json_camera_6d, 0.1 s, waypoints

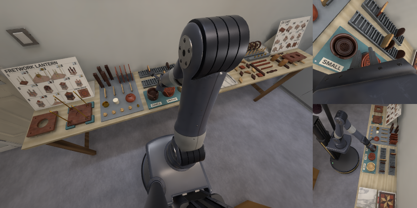R 21 -142 754, -15 -9 98, 33 -94 -4, 24. Base. Head -12 57. Camera 1486, 0 -54 -84
{"arm": {"position": [0.021, -0.142, 0.754], "rotation": [-0.933, -0.316, -0.169, 0.327, -0.944, -0.040], "gripper": 0.024}, "base": [0.000, 0.000, 0.000], "head": [-0.202, 1.001]}

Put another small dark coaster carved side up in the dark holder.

{"arm": {"position": [0.039, -0.160, 0.767], "rotation": [-0.884, -0.447, -0.135, 0.451, -0.893, 0.003], "gripper": 0.024}, "base": [0.000, 0.000, 0.000], "head": [-0.209, 0.999]}
